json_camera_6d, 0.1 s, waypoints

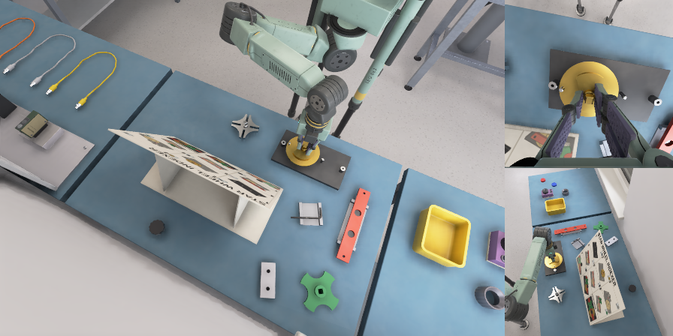R 168 -71 807, -2 40 92, 95 28 -10, 19. Base. Camera 776, 2 -40 -92
{"arm": {"position": [0.168, -0.071, 0.807], "rotation": [0.297, -0.875, 0.383, 0.955, 0.280, -0.101], "gripper": 0.019}, "base": [0.000, 0.000, 0.000]}

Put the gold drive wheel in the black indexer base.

{"arm": {"position": [0.168, -0.071, 0.807], "rotation": [0.297, -0.874, 0.384, 0.955, 0.280, -0.102], "gripper": 0.000}, "base": [0.000, 0.000, 0.000]}
